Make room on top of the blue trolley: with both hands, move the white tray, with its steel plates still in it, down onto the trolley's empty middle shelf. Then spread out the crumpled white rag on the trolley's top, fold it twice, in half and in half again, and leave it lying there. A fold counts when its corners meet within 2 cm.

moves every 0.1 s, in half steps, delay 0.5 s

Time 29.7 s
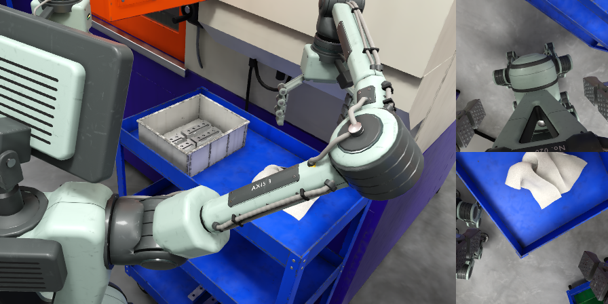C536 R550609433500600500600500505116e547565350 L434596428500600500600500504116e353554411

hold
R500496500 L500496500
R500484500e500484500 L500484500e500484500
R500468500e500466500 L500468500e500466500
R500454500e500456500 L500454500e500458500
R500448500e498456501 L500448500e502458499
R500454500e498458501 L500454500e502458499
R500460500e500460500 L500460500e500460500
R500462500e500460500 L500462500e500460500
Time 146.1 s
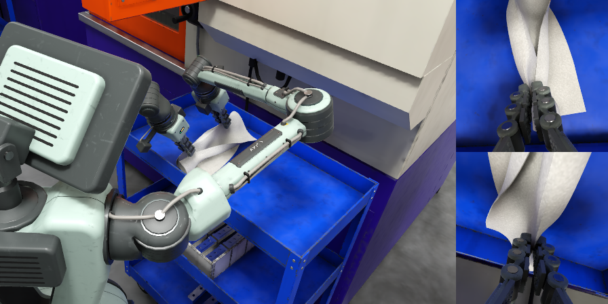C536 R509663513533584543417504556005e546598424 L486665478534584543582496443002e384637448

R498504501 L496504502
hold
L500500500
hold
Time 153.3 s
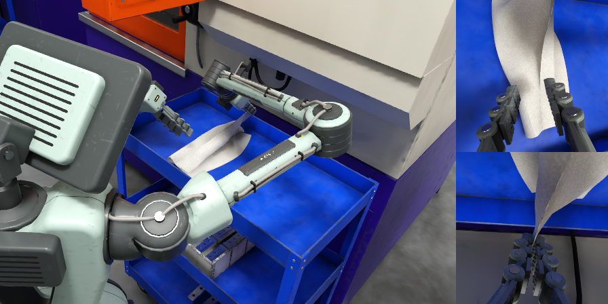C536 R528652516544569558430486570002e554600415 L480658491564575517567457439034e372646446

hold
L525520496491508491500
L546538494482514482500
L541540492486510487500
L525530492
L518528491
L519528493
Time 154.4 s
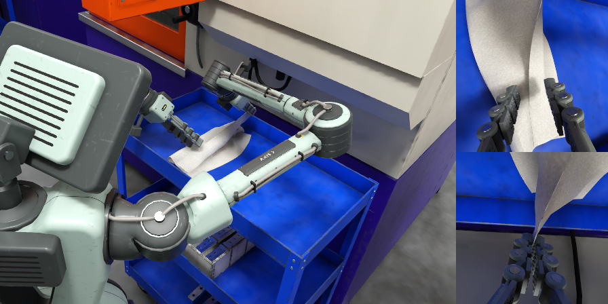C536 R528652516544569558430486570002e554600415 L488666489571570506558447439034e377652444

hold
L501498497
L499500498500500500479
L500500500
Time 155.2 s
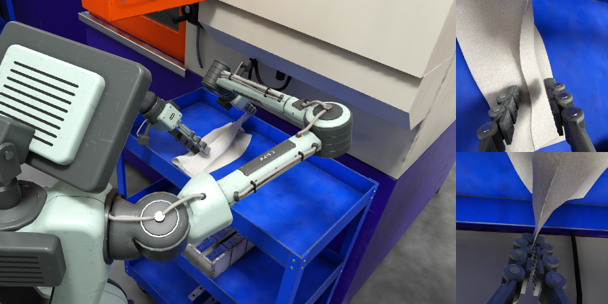C536 R528652516544569558430486570002e554600415 L493668485571570507559447439034e379653443

hold
hold
hold
hold
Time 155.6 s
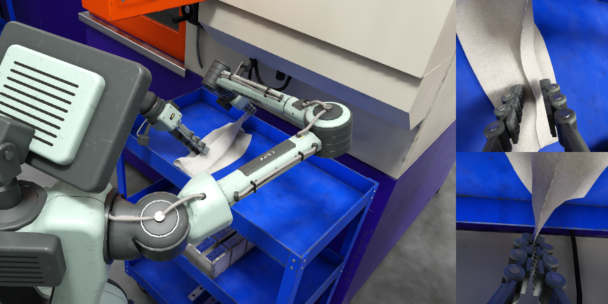C536 R528652516544569558430486570002e554600415 L493668486571571507559447439017e379653443

L499494503500500500515
L499488507
L508490516498504501500
L519496524496506502500
L524500528497506504500
L525498527499506503500
L526498525
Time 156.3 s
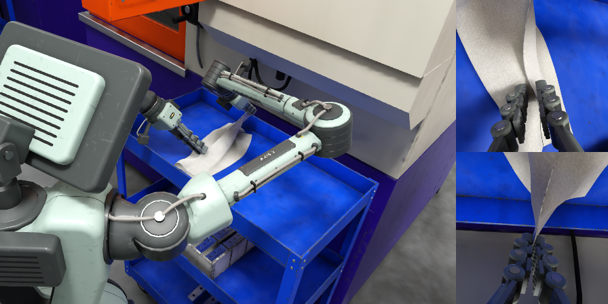C536 R528652516544569558430486570002e554600415 L493667486571570507559447439013e379653443

L527498522
L527498522
L528498519
L524506503
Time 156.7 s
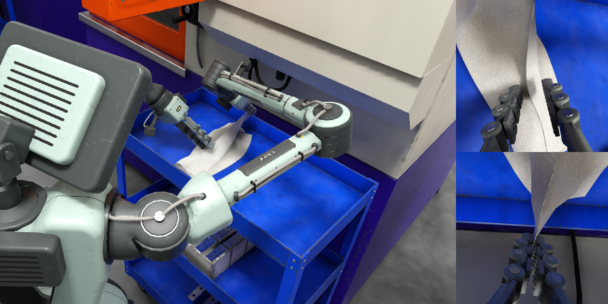C536 R528652516544569558430486570002e554600415 L497666491570572502557447437028e386649445

L520512487
L510506477500500500500
L503498471
L498498483
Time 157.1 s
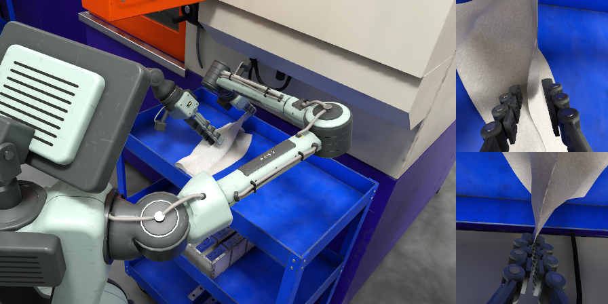C536 R528652516544569558430486570002e554600415 L504666496569572501556447437028e395644444

L499500494
hold
hold
L497498490499504503500
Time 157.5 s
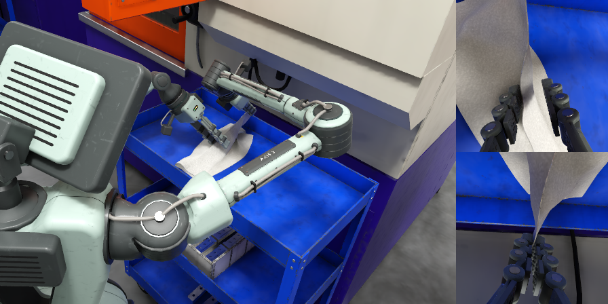C536 R528652516544569558430486570002e554600415 L507667492569572501556447437028e398645444

L493498479496508505500
L493498474494510505500
L492498475495510507500
L491498473495508507500
L490500472493508508500
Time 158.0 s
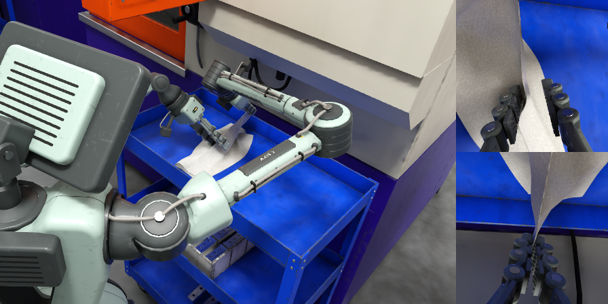C536 R528652516544569558430486570002e554600415 L507667492569572501556447437028e397645444

L487502471491508509500
L488500472493506508500
L492500484496504505500
hold
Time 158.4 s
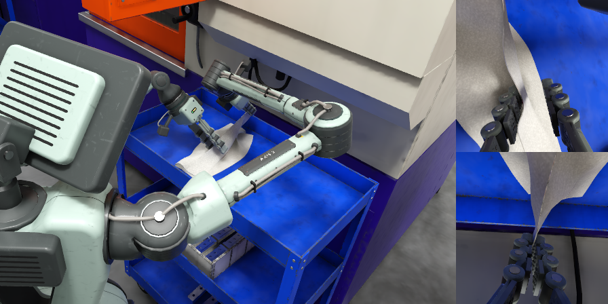C536 R528652516544569558430486570002e554600415 L505667486566575494554447435028e397644444

hold
hold
hold
L494500489506492499500e473508505
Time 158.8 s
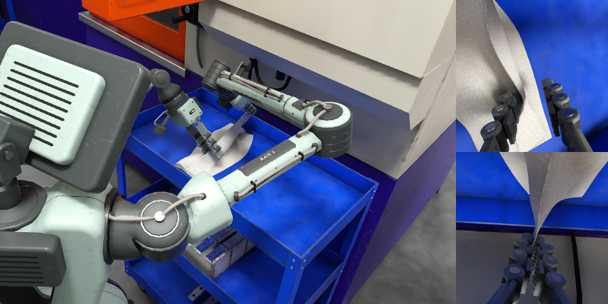C536 R528652516544569558430486570002e554600415 L503667480561578487554447435028e397644444

L491500478512486496500
L488502472513484495500
L489502474513484495490
L492504480516482496500
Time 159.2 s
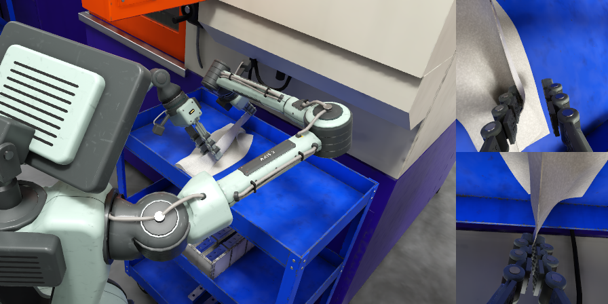C536 R528652516544569558430486570002e554600415 L502667479560578486554447435028e397644444

L494504485518480495500
L495504487520478494500
L494504488521478493500
L495504487521478493500
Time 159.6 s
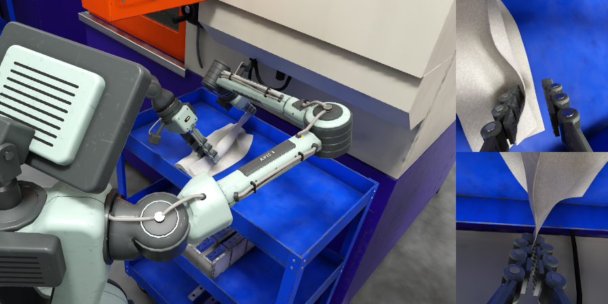C536 R528652516544569558430486570002e554600415 L500667475563578499559451436028e389647445

L496504488521480496500
L498500492512488498500
hold
hold
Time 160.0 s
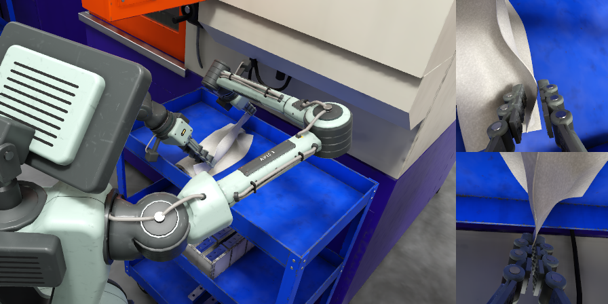C536 R528652516544569558430486570002e554600415 L499668471565573521568458440018e382652444

hold
L502500499
hold
hold
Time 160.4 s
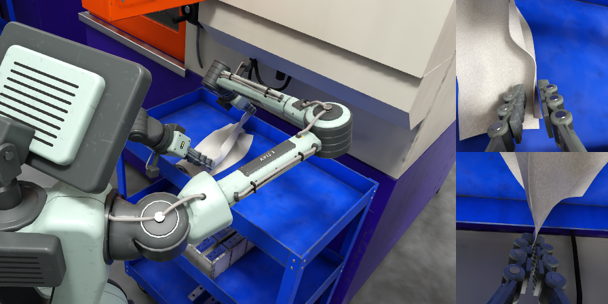C536 R528652516544569558430486570002e554600415 L498668469563568538574463444018e379655443

hold
hold
hold
L480480517495506503522
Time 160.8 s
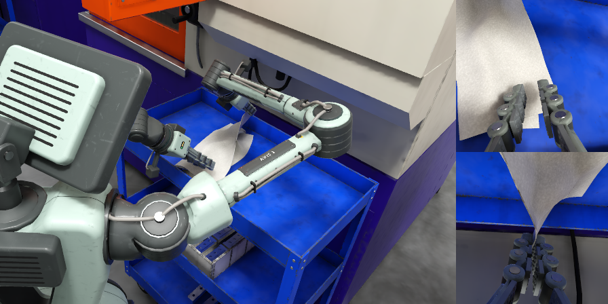C536 R528652516544569558430486570002e554600415 L498668469563568537574463443018e380655443

L458460536490510507500
L451460539490510507500
R500500500 L455474535492510506500
L454484533492510506500e470476507
L454488533492508506500e471476506
L456492532494508505500
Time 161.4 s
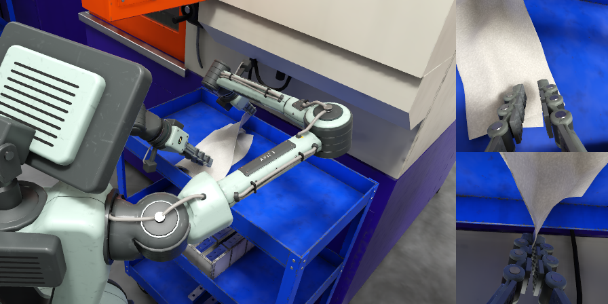C536 R528652516544569558430486570002e554600415 L494664473563571532572462442020e377652444

L460492527496508505500
L475494517497504504500
L492498506
hold
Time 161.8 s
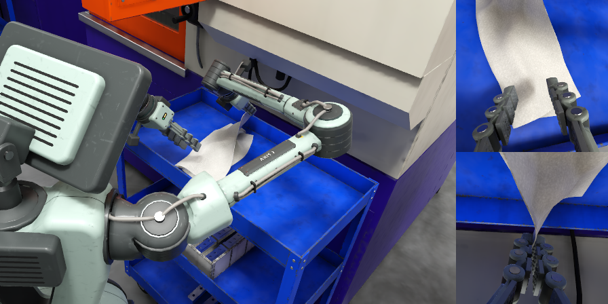C536 R528652516544569558430486570002e554600415 L485660479562575524570462439040e372647446

hold
R496502497 L516510483506502515524
R494504497498500501500 L531518468512504528500
R495504496 L533520465514504531500
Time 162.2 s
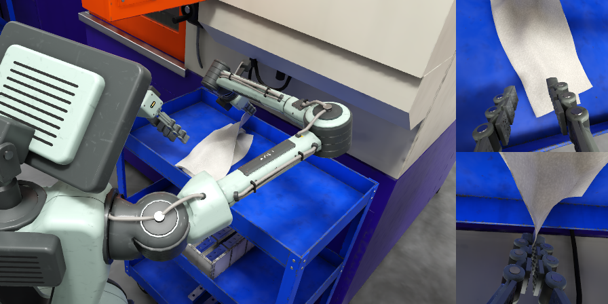C536 R528652516544569558430486570002e554600415 L478658484560578519568462437040e367644446

R494504497499500503500 L530522466511504530500
R494504497 L525524469511504526500
L522526473512502523500
L517528476510500520500
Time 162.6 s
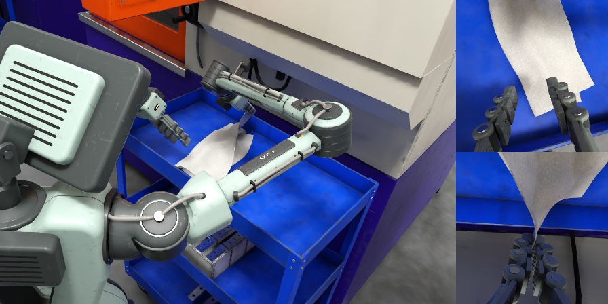C536 R527652516544569558430486570002e554600415 L480660482554581520570469435040e370643447

L515528476507500514500
L509518486505500509500
hold
hold
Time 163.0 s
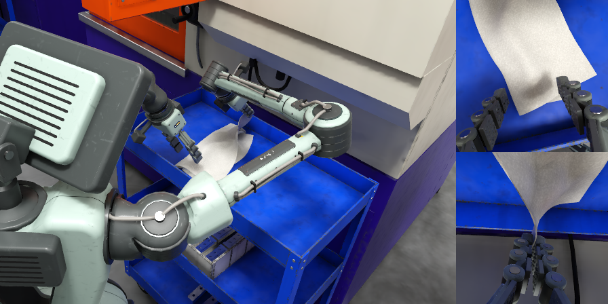C536 R526653515543570557430486570002e554600415 L487666474535589529573494432064e384635448

hold
hold
L498514496
L497526495
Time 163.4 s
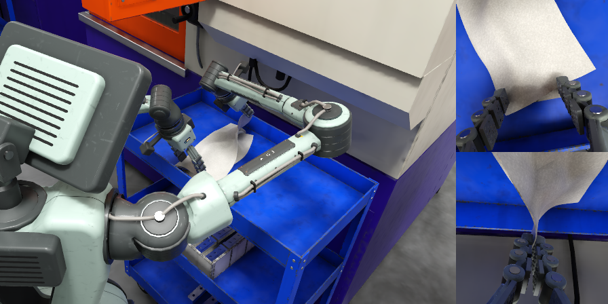C536 R526653515543570557430486570002e554600415 L489670471528590532573502432064e389634448

L498524496
L501518497
L501512497
hold
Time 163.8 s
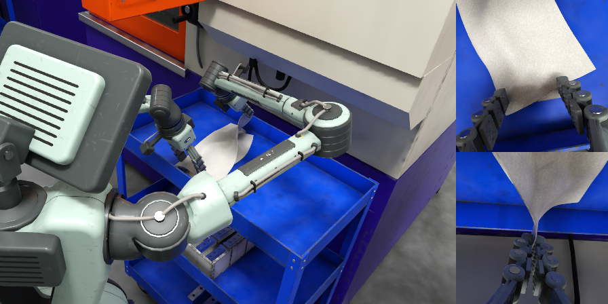C536 R526653515543570557430486570002e554600415 L489670471528590532573502432064e389634448

hold
L500510500496502500500
L500500500500500500500
hold
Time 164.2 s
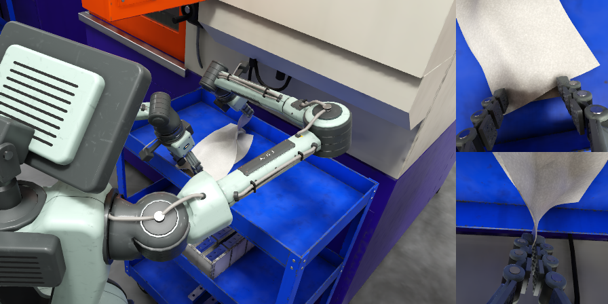C536 R526653515543570557430486570002e554600415 L489673470528590533573502432064e388636447

hold
hold
L500506500498500501507
L500510500498502501515
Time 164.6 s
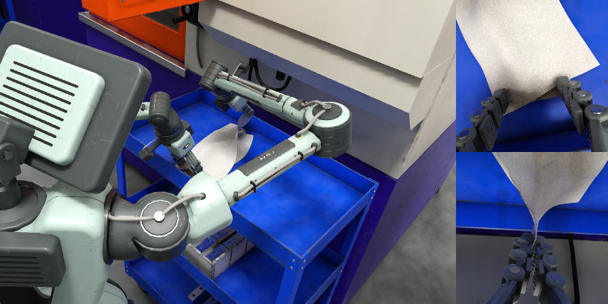C536 R526653515543570557430486570002e554600415 L488673470528590532573502431064e388637447

L498510501
L496512505498500501523
L495512507
L495510507498500501518
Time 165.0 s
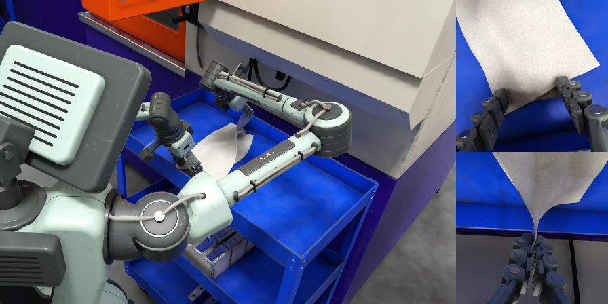C536 R526653515543570557430486570002e554600415 L489673470528590533573503432064e388636447

L495508507
L495506507500500500507
L495508507500500500500
L495506507500500500507
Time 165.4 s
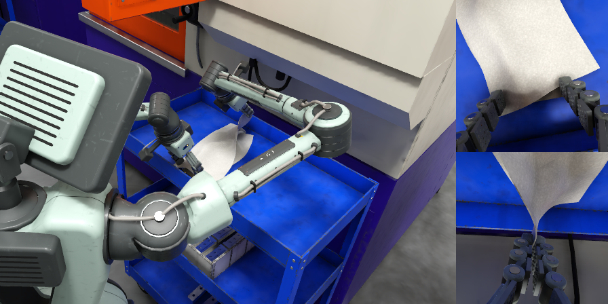C536 R526653515543570557430486570002e554600415 L488674471528590532573502431081e388637447

L496506509500500500500
L496506509500500500506
L495506507
L497506506
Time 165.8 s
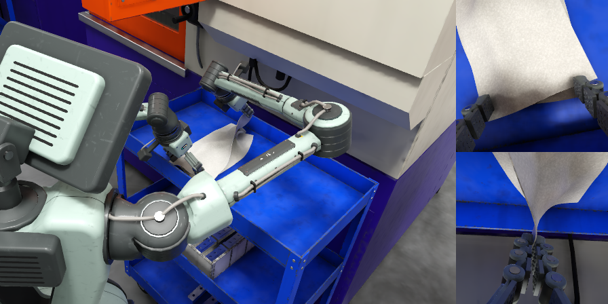C536 R526653515543570557430486570002e554600415 L487676473528591532573502431100e387637447

L497506506
L497508508500500500497
R500502500
L497506504500500500507
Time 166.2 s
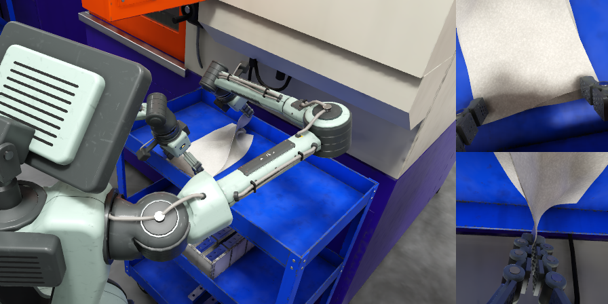C536 R526653515543570557430486570002e554600415 L486677474528591532573502431112e386638447

hold
L499508503500498500490
L499508503501498502490
L499508503499500503509
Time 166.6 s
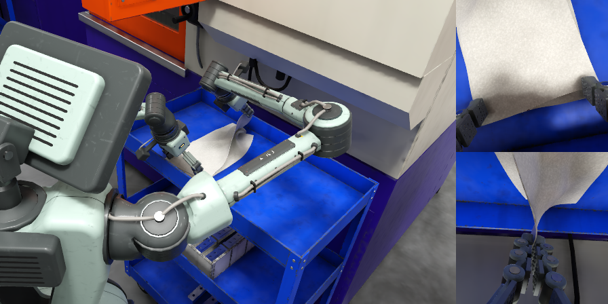C536 R526653515543570557430486570002e554600415 L486677475529591531572501431112e385639447

hold
L499510503
hold
hold
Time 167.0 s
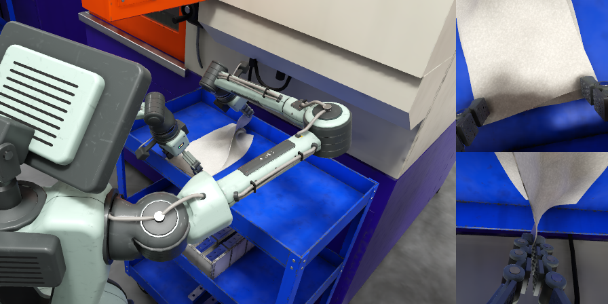C536 R526653515543570557430486570002e554600415 L485677475529590532573501431111e385639447

hold
L500508500500500500500
hold
hold
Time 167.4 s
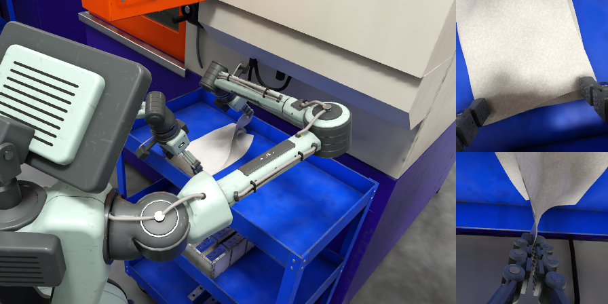C536 R526653515543570557430486570002e554600415 L485677476528591531573501431112e385638447

hold
hold
hold
L501494497
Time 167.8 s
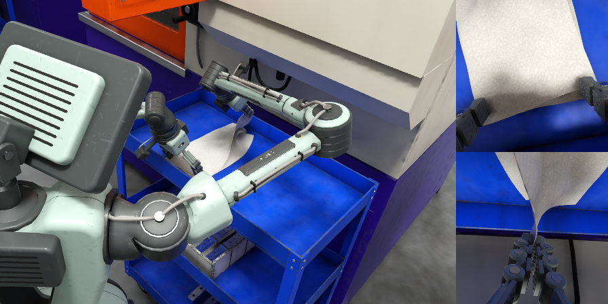C536 R526653515543570557430486570002e554600415 L485677476528591531573501431112e385639447

L500480500500500500490
L498468514500498496490
L492466529498498492460
L486466548498496488500
L488478538500496491500
L494494514501498497460
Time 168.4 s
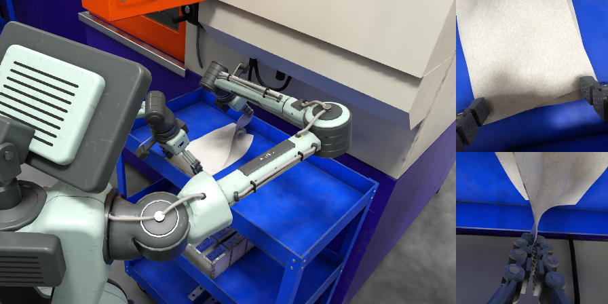C536 R526653515543570557430486570002e554600415 L485676475528591531573501431110e385638448

L502500499502500499460
L502500499500500500460
L500500500500500500460
L500500500500500500460
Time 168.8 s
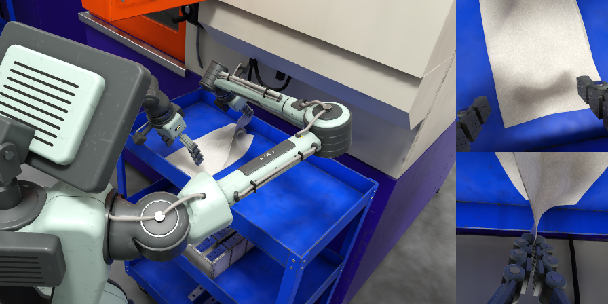C536 R526653515543570557430486570002e554600415 L483669483533589531574496433100e383636448

L500500500500500500464
R500500500
hold
L497496506501500497500
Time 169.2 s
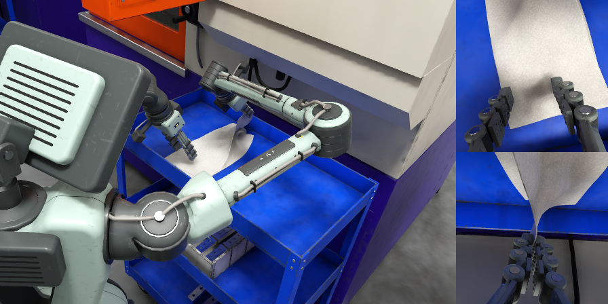C536 R526653515543570557430486570002e554600415 L483668484534589531574495433043e382636448

L490482537499496489500
L484472565498494483500
R502502499502498504500 L488474576496492479500
R506504499504496507500 L502480573499490476500
